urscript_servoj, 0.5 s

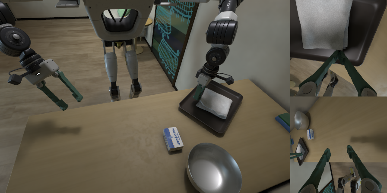R joints 126 62 -101 109 -47 2 -34, 632 -298 997, 40 44 -80, -4 -87 -50, 60. L joints 130 27 -120 78 -68 14 -7, 656 290 907, 1 1 -100, 53 -85 0, 0. Torso joints 434. Camera 1045 -147 1429, -64 24 -73, 28 96 7
servoj([2.1941, 1.0890, -1.7674, 1.9051, -0.8288, 0.0290, -0.5884]) # right
rq_move(133) # right
servoj([2.2722, 0.4674, -2.0903, 1.3626, -1.1794, 0.2429, -0.1167]) # left
rq_move(255) # left
set_torso([0.434])

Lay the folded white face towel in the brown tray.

servoj([2.3266, 0.4824, -2.0759, 1.4539, -1.2091, 0.1566, -0.0549]) # left
rq_move(204) # left
